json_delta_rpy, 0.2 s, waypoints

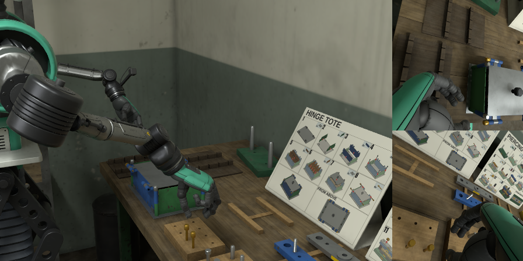R 385 -343 130, 0 0 -100, 97 -26 0, 27, tips 15 26 124, 23 67 126, 6 68 125, -10 40 66, -22 39 60. L 405 264 163, -31 -84 -45, -72 -10 68, 31, tips 15 -24 124, 23 -70 125, 6 -70 125, -10 -41 66, -22 -39 59. Base. Camera -39 -1276 664, 39 87 -31, 91 -41 0

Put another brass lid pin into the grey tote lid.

{"right": {"position": {"x": -3.9, "y": 15.9, "z": -27.0}, "rotation": {"roll": 0.0, "pitch": 0.0, "yaw": -3.9}, "thumb": {"thumb_x": 0.2, "thumb_y": 0.4, "thumb_z": 0.1}, "index": {"index_x": 0.0, "index_y": -0.1, "index_z": 0.0}, "middle": {"middle_x": -0.3, "middle_y": 0.7, "middle_z": 0.6}, "ring": {"ring_x": 0.0, "ring_y": 0.0, "ring_z": 0.1}, "little": {"little_x": 0.1, "little_y": 0.0, "little_z": 0.1}}, "left": {"position": {"x": 13.5, "y": 17.1, "z": 4.2}, "rotation": {"roll": 5.7, "pitch": -5.3, "yaw": -5.7}, "thumb": {"thumb_x": 0.0, "thumb_y": -0.1, "thumb_z": 0.0}, "index": {"index_x": 0.0, "index_y": -0.1, "index_z": 0.0}, "middle": {"middle_x": -0.2, "middle_y": 0.2, "middle_z": -0.1}, "ring": {"ring_x": 0.0, "ring_y": -0.1, "ring_z": 0.2}, "little": {"little_x": 1.0, "little_y": 0.0, "little_z": 0.7}}, "base": {"forward": 0.0, "left": 0.1, "turn_left": 0.0}}
